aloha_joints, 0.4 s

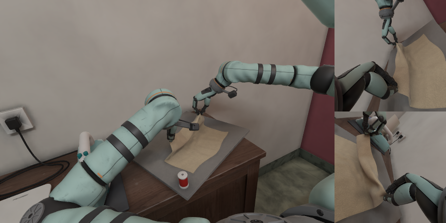R joints 92 45 -58 82 99 -63 9, 662 -28 885, 16 7 -98, 49 86 14, 0, tips 13 36 104, 17 49 105, 4 44 106. L joints 71 65 -36 125 84 -95 67, 548 156 901, 16 6 -98, -87 48 -11, 0, tips 12 -30 103, 17 -37 104, 3 -39 104. Torso joints 123. Camera 85 315 1240, 85 -29 -44, -39 -91 -14
[1.234, 1.127, -0.633, 2.184, 1.468, -1.659, 1.172, 0.00, 0.012, -0.030, 0.103, 0.017, -0.037, 0.104, 0.003, -0.039, 0.104, 1.599, 0.791, -1.006, 1.426, 1.721, -1.095, 0.164, 0.00, 0.013, 0.036, 0.104, 0.017, 0.049, 0.105, 0.004, 0.044, 0.106, 0.123]

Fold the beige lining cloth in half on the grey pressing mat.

[1.213, 1.123, -0.694, 2.351, 1.422, -1.733, 1.362, 0.00, 0.013, -0.034, 0.102, 0.017, -0.035, 0.102, 0.004, -0.038, 0.104, 1.540, 0.869, -1.002, 1.553, 1.803, -1.096, 0.036, 0.00, 0.013, 0.043, 0.102, 0.018, 0.047, 0.104, 0.004, 0.041, 0.104, 0.125]
